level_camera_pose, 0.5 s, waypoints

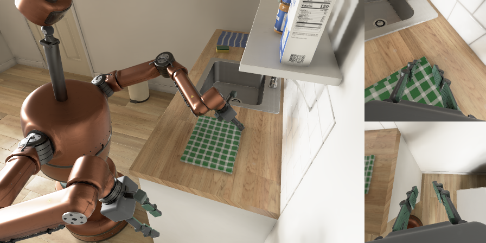R -92 677 304, 48 88 -1, -3 0 -100, 49. L 267 780 843, 55 79 27, 44 0 -90, 50. Camera 1721, -1 67 74, 100 1 0
R477669326548588499497500400049 L567695461555579527544500410050

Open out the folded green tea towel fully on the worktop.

L567695461554580527544500410050
